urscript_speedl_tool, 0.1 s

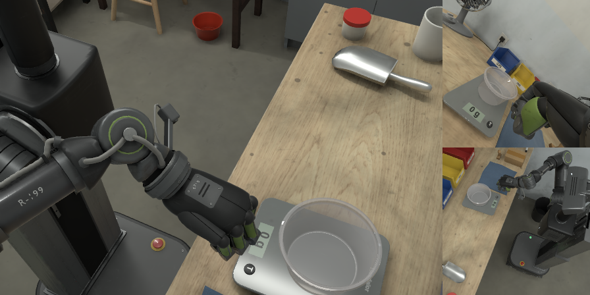R 21 567 296, 22 97 -10, 88 -24 -41, 0, tips 23 46 77, 21 53 110, 6 50 70, -12 46 64, -27 44 58. Camera 696, -1 79 62, 100 1 0

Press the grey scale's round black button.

speedl(in_tool([0.003, 0.008, -0.143, 0.04, -0.01, 0.00]), a=5)
rq_move(255)
set_thumb([0.000, 0.000, 0.000])
set_index([0.000, 0.000, 0.000])
set_middle([0.000, 0.000, 0.000])
set_ring([0.000, 0.000, 0.000])
set_little([0.000, 0.000, 0.000])
